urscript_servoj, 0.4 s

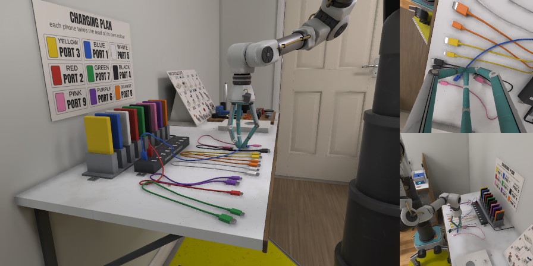R joints 8 57 -53 119 39 -76 63, 345 -288 23, 0 0 -100, 99 -16 0, 0, tips 0 -8 200, 4 2 201, -3 1 201. Torso joints 520. Base. Camera 214 562 286, 30 -92 -25, -95 -30 -2
servoj([0.1437, 0.9991, -0.9234, 2.0768, 0.6839, -1.3227, 1.1021])
rq_move(255)
set_thumb([0.000, -0.008, 0.200])
set_index([0.004, 0.002, 0.201])
set_middle([-0.003, 0.001, 0.201])
set_torso([0.520])
set_base([0.000, 0.000, 0.0000])

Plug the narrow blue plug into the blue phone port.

servoj([0.1366, 1.0079, -0.9215, 2.0796, 0.6848, -1.3141, 1.1010])
rq_move(224)
set_thumb([0.000, 0.008, 0.193])
set_index([-0.018, -0.011, 0.190])
set_middle([0.019, -0.011, 0.190])
